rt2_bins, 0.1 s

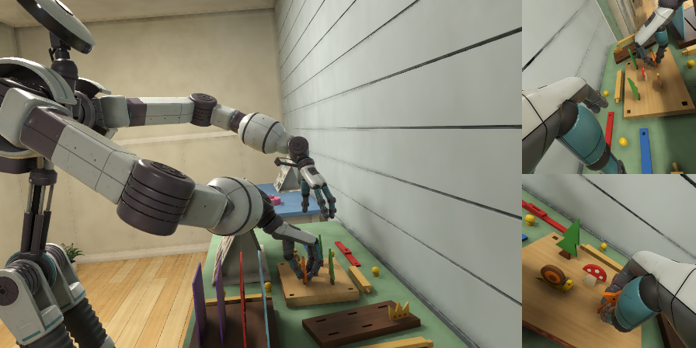R 700 -48 819, 5 1 -100, 100 0 5, 1, tips 22 46 153, 30 67 155, 6 68 154. L 798 256 934, 0 0 -100, -43 90 0, 119, tips 21 14 152, 30 -130 154, 6 -130 154. Base. Camera 555 -1224 1252, 4 99 -11, 100 -5 -9

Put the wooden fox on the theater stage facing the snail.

0 128 128 127 128 128 128 255 128 128 128 128 128 128 128 128 128 128 128 128 128 128 128 0 128 128 128 128 128 128 128 128 128 128 128 128
